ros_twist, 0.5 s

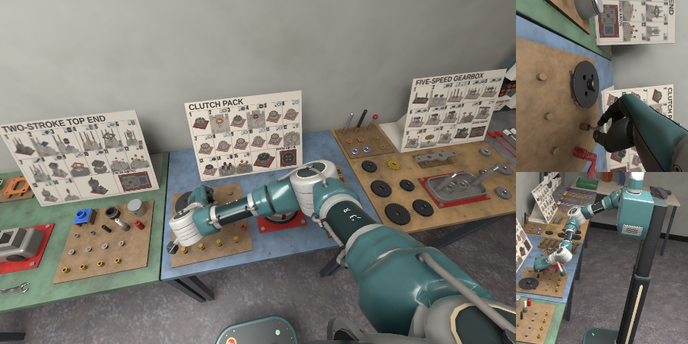R 517 64 857, 31 -55 -78, 88 48 1, 2, tips 16 35 124, 16 59 125, 7 45 63, -10 43 57, -22 42 51. Base. Head -11 53. Camera 127 -15 1528, 59 -11 -80, -19 -98 0

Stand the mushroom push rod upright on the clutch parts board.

twist: {linear: {x: 0.000, y: 0.000, z: -0.005}, angular: {x: 0.00, y: 0.00, z: 0.00}}
gripper: {position: 0.000}
thumb: {thumb_x: -0.002, thumb_y: 0.000, thumb_z: 0.000}
index: {index_x: 0.000, index_y: 0.000, index_z: 0.000}
middle: {middle_x: 0.000, middle_y: 0.000, middle_z: 0.000}
ring: {ring_x: 0.000, ring_y: 0.000, ring_z: 0.000}
little: {little_x: -0.001, little_y: 0.000, little_z: -0.002}
cmd_vel: {linear: {x: 0.000, y: 0.000}, angular: {z: 0.000}}
head: {pan: 0.00, tilt: 0.00}
